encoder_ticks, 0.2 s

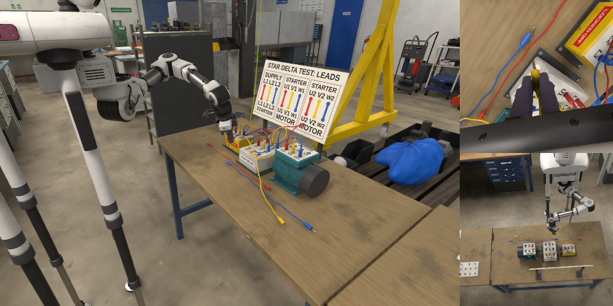R joints -40 106 94 128 -81 -83 -52, 653 -131 147, 31 11 -94, 57 77 28, 11. Torso joints 677. Base. Camera 96 -963 610, 49 74 -47, 83 -55 -1
1597,3251,3120,3508,1123,1102,1455,11,677,0,0,2048

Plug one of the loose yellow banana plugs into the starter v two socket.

1578,3233,3093,3542,1227,1136,1285,0,677,0,0,2048
